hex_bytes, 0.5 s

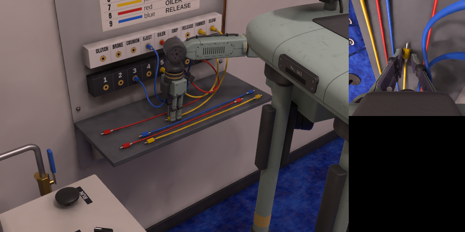R -10 814 1324, -3 100 -2, -58 0 81, 19. Base. Camera 1637, 0 53 85, 100 1 0

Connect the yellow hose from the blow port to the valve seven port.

7F57F78197FF86A803D6B800800800
